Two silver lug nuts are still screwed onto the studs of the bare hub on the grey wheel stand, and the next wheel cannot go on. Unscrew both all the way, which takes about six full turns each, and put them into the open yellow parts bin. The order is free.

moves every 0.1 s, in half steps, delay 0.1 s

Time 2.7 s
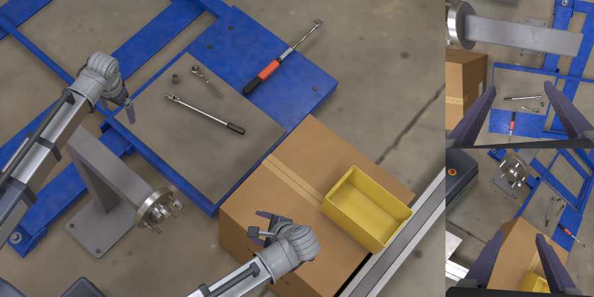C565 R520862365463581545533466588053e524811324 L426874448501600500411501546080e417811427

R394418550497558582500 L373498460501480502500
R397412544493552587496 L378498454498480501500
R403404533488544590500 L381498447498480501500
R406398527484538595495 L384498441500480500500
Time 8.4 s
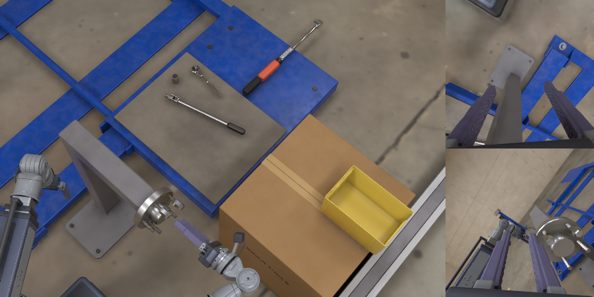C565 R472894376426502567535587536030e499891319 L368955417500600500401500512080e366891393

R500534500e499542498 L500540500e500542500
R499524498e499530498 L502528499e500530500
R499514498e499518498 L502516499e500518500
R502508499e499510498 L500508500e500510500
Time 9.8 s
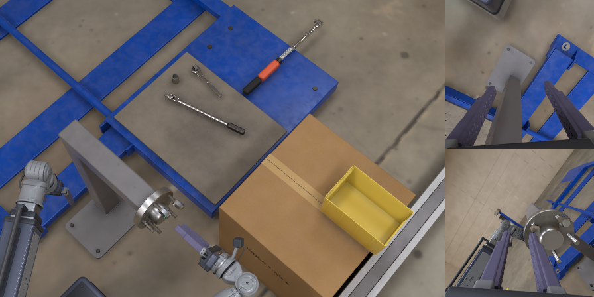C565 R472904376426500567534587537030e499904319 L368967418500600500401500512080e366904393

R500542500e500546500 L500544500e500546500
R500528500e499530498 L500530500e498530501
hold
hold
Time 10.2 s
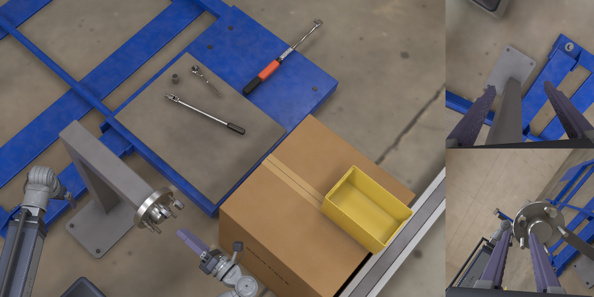C565 R472913376426500567533587537030e499913319 L369976417500600500401500512080e366913393

hold
R494498509 L500498500
R484498520500502500500
R468498539
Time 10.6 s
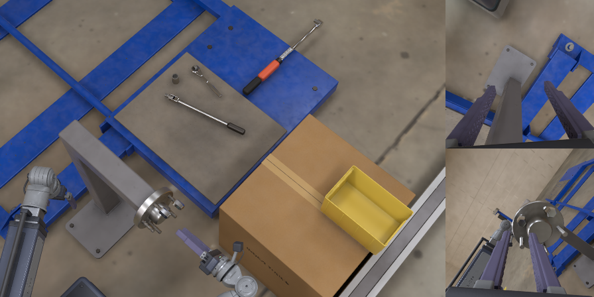C565 R472913376426500567534587537030e499913319 L369976417500600500401500512080e366913393

R455498557500502500500
R454498558500502500500
R460498545
R474498526
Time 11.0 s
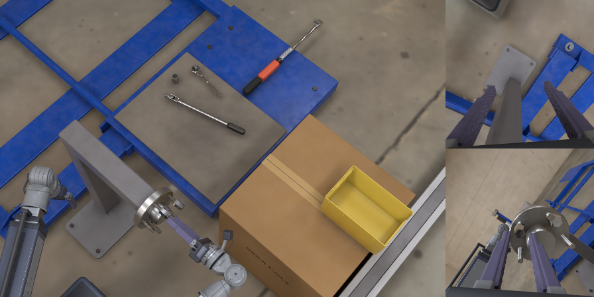C565 R464913386427500568534587537030e492913326 L369976417500600500401500512080e366913393

R487498513
R495498503
hold
hold
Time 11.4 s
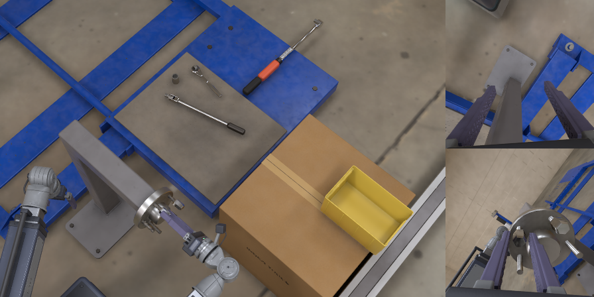C565 R461913390427500568534587537030e489913329 L369976417500600500401500512080e366913393

R500498500500500500480
hold
hold
hold
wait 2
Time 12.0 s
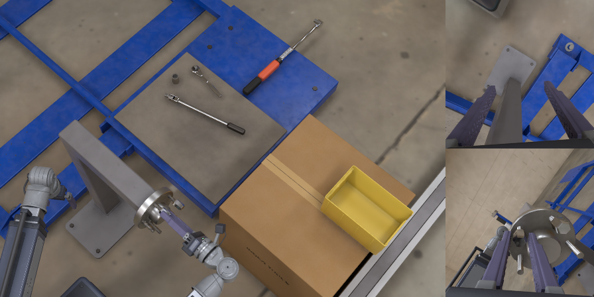C565 R461913390427500568534587537023e489913329 L369976417500600500401500512080e366913393

R500498500
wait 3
R500498500536500468500
R500498500570500435500
R500498500591500416500
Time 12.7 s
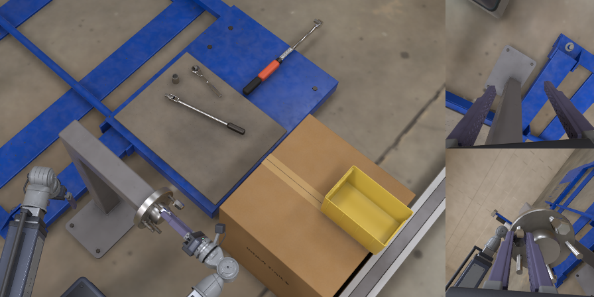C565 R461913390427500568539582542019e489913329 L369976417500600500401500512080e366913393

R499498498591502416500
R499498498592502413500
R500496500592502413500
R500496500592500413500
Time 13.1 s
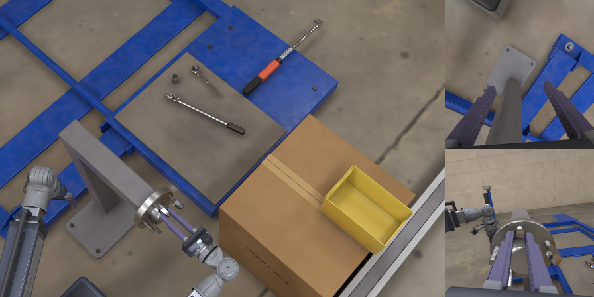C565 R460913390427500568568511573019e489913329 L369976417500600500401500512080e366913393

R500496500593500415500
R500496500591502416500
R500498500591502416500
R500496500591502416500
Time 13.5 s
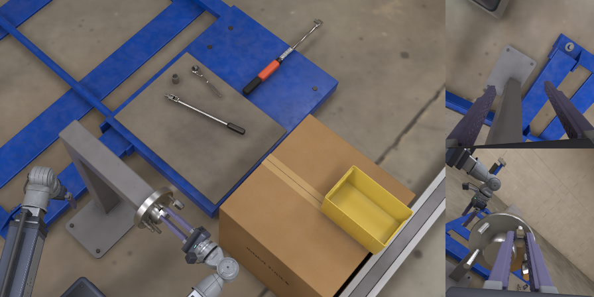C565 R460913389427500568550432553019e489913329 L369976417500600500401500512080e366913393

R501496502591502416500
R501496502591502416500
R501496502591502416500
R501496502593502415500
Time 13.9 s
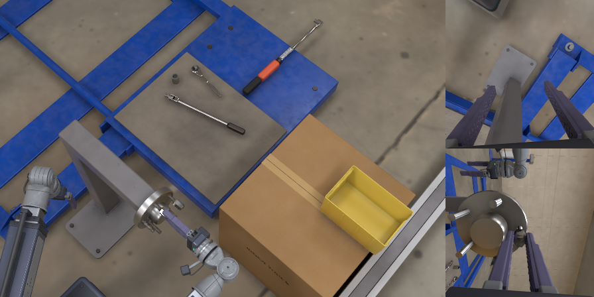C565 R460913389426500568498400498019e489913329 L369976417500600500401500512080e366913393

R501496502593502415500
R501496502593502415500
R501496502593502415500
R501496502591502416500
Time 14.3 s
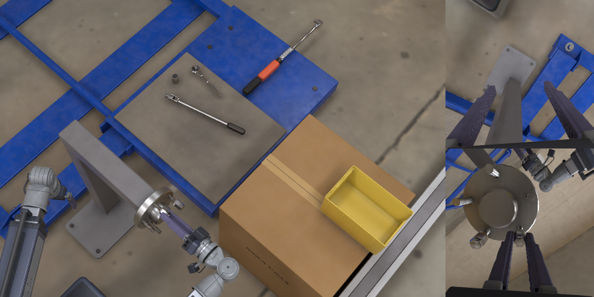C565 R461914389426500568447437443019e489913329 L369976418500600500401500512080e366913393

R500496500591502416500
R500496500593502415500
R500496500591500416500
R500496500593500415500
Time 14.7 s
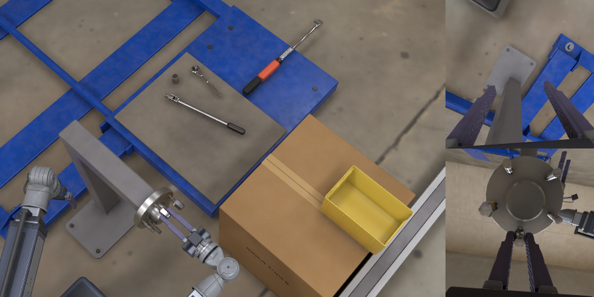C565 R461914390427500568433517428019e489913329 L369976418500600500401500512080e366913393

R500496500591502416500
R500496500593502415500
R500496500587502421515
R499496498558500446509
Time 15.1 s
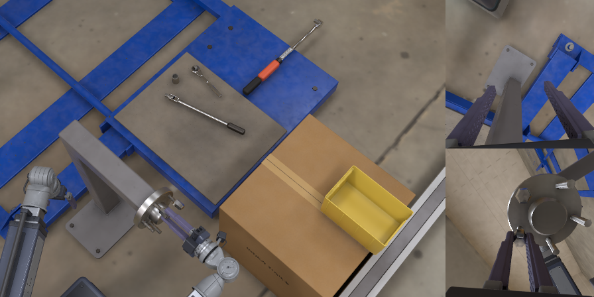C565 R461913390427500568466586463019e489913329 L369976417500600500401500512080e366913393

R499496498527500476500
hold
hold
hold
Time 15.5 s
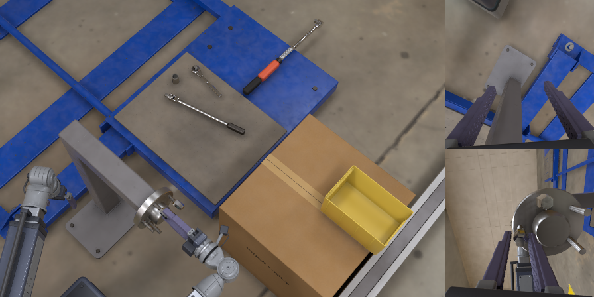C565 R461913389427500568488599488028e489913329 L369976417500600500401500512080e366913393

hold
hold
R500500500465500531500
R500500500432500564500
R500498500412500582500
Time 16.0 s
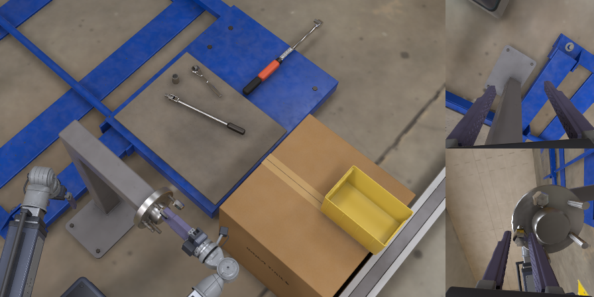C565 R461913389427500568475593474028e489913329 L369976417500600500401500512080e366913393

R500498500410500583500
R500498500410500583500
R500498500409500584500
R500498500410498586500
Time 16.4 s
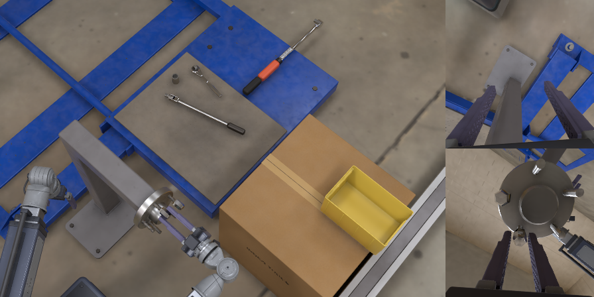C565 R461913390427500568436536432028e489913329 L369976417500600500401500512080e366913393

R500498500410498586500
R500498500410500583500
R502498499410500583500
R502498499410498583500
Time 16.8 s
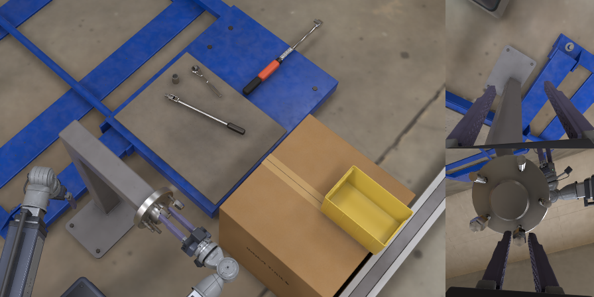C565 R461913390427499568440453435028e489913329 L369976417500600500401500512080e366913393

R500498500410498583500
R500498500409500584500
R500498500409500584500
R502498499409500584500
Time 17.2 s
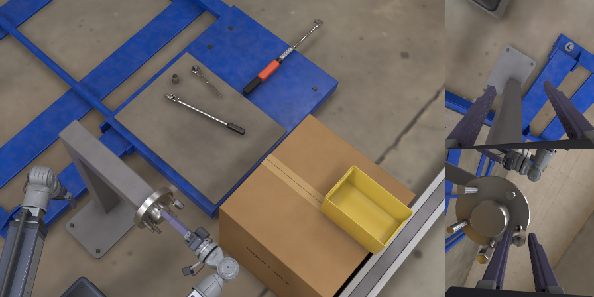C565 R461913390427500568484403482028e489913329 L369976417500600500401500512080e366913393

R500498500410500586500
R499498498410500586500
R499498498410500586500
R502498499410498586500
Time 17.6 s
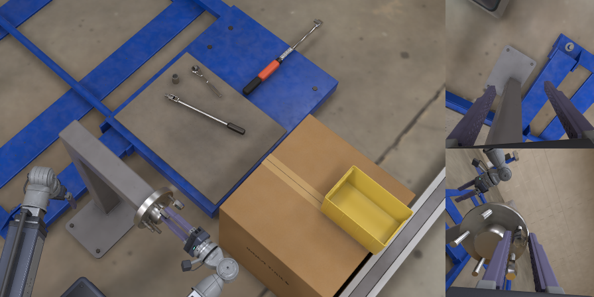C565 R461913389427500568540418542028e489913329 L369976417500600500401500512080e366913393

R502498499410500583500
R502498499410500583500
R500498500411500584500
R500498500411500584500
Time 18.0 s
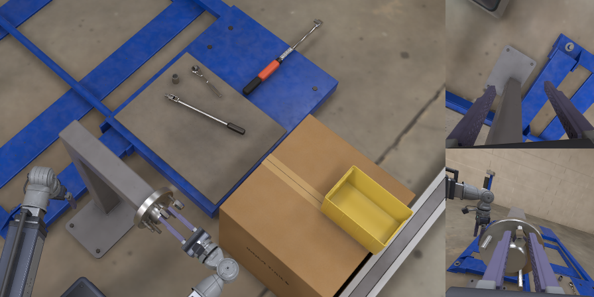C565 R461913389427500568568489572028e489913329 L369976417500600500401500512080e366913393

R500498500410500586500
R500500500410498586500
R500500500410498583500
R500500500410500583500
